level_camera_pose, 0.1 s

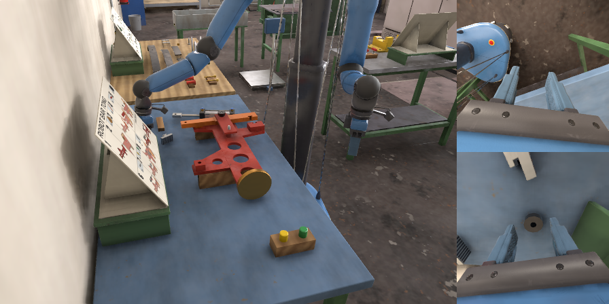R -353 725 1236, -9 99 -5, 54 0 -84, 56. L 437 617 1004, 0 100 0, -34 0 -94, 46. Base. Camera 765, 0 54 84, 100 0 0
R412681559491599495554500416056 L609654501500600500466500406046 B500500500

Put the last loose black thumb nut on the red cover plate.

R412685559491599494555500416056
